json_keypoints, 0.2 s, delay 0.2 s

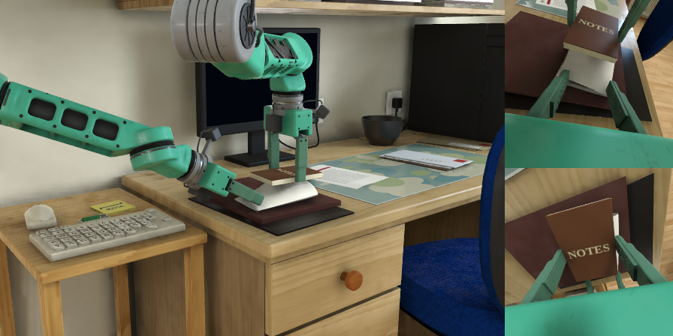R 151 -325 70, 0 0 -100, -93 -37 0, 84. L 106 -234 38, 35 -79 -50, -91 -41 0, 65. Base. Camera -971 -34 360, 95 -18 -23, -19 -98 0
{"right": {"points": [151.2, -324.6, 190.0, 199.5, -305.6, 69.9, 102.8, -344.2, 70.0]}, "left": {"points": [63.7, -139.2, 98.3, 67.1, -251.3, 38.1, 144.8, -216.8, 38.2]}, "base": [0.0, 0.0, 0.000]}

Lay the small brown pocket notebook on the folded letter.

{"right": {"points": [145.3, -311.0, 184.2, 189.0, -293.9, 64.2, 101.7, -328.8, 64.3]}, "left": {"points": [52.4, -110.3, 105.0, 52.0, -224.0, 44.7, 137.2, -186.1, 44.9]}, "base": [0.0, -0.2, 0.000]}
